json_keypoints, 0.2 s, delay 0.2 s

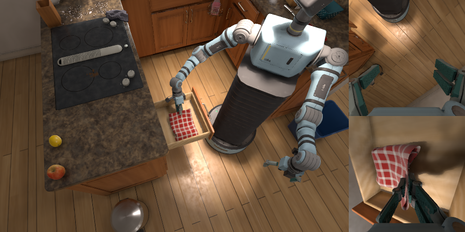R 365 -398 803, 28 29 -91, -65 -65 -40, 5. L 552 212 1028, 0 0 -100, 0 100 0, 120. Camera 923 -159 1970, -39 -20 -90, -45 89 0
{"right": {"points": [331.1, -432.3, 913.0, 373.1, -389.4, 808.3, 356.8, -405.8, 798.1]}, "left": {"points": [551.9, 211.5, 1147.7, 551.9, 281.6, 1027.8, 551.8, 141.6, 1027.7]}}

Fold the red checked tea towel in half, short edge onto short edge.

{"right": {"points": [315.5, -448.0, 879.9, 344.4, -419.0, 766.7, 330.6, -432.7, 761.4]}, "left": {"points": [551.9, 211.3, 1147.8, 551.9, 281.4, 1027.8, 551.7, 141.4, 1027.7]}}
